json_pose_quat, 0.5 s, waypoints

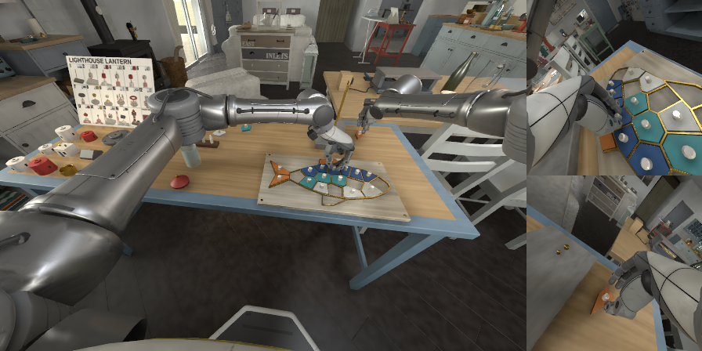R 887 -342 33, 7 0 -100, 100 -4 7, 34, tips 14 26 134, 26 76 135, 6 76 135, -11 44 71. L 618 -180 26, -2 -4 -100, 0 100 -4, 3, tips 17 -40 134, 26 -62 136, 7 -55 134, -11 -47 60. Base. Head 7 45. Camera 137 8 441, 69 9 -72, 13 -99 0
{"right": {"position": [0.887, -0.342, 0.033], "rotation": [0.025, 0.722, 0.691, 0.024], "gripper": 0.034, "thumb": [0.014, 0.026, 0.134], "index": [0.026, 0.076, 0.135], "middle": [0.006, 0.076, 0.135], "ring": [-0.011, 0.044, 0.071]}, "left": {"position": [0.618, -0.180, 0.026], "rotation": [0.010, 0.000, -1.000, 0.022], "gripper": 0.003, "thumb": [0.017, -0.040, 0.134], "index": [0.026, -0.062, 0.136], "middle": [0.007, -0.055, 0.134], "ring": [-0.011, -0.047, 0.060]}, "base": [0.000, 0.000, 0.000], "head": [0.126, 0.792]}

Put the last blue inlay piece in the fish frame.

{"right": {"gripper": 0.035}, "left": {"position": [0.618, -0.180, 0.033], "gripper": 0.019, "thumb": [0.015, -0.030, 0.134], "index": [0.025, -0.071, 0.135], "middle": [0.007, -0.070, 0.135], "ring": [-0.011, -0.045, 0.064]}}
